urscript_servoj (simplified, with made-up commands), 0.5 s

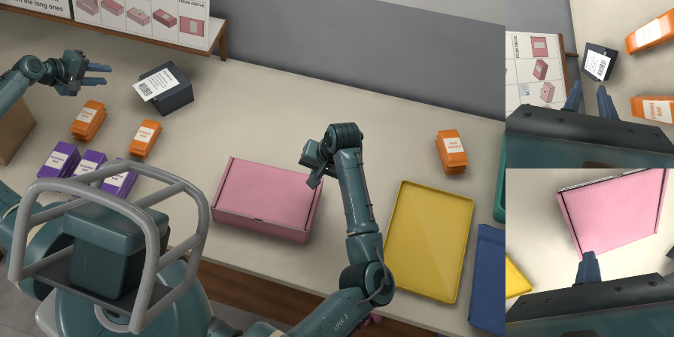R joints 68 13 -53 69 68 -97 30, 565 -43 151, 3 28 -96, -27 93 26, 0. L joints 75 88 -84 73 135 -43 32, 521 574 195, 76 -28 -59, -55 21 -81, 29. Torso joints 369. Base. Camera -124 -363 1305, 45 33 -83, 55 -83 -3
right: servoj([1.1914, 0.2249, -0.9183, 1.1973, 1.1793, -1.6952, 0.5178])
right: rq_move(255)
left: servoj([1.3174, 1.5333, -1.4585, 1.2787, 2.3600, -0.7469, 0.5670])
left: rq_move(188)
set_torso([0.369])
set_base([0.000, 0.000, 0.0000])

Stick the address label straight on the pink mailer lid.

left: servoj([1.1415, 1.3456, -1.4719, 1.1128, 2.5643, -0.6267, 0.3372])
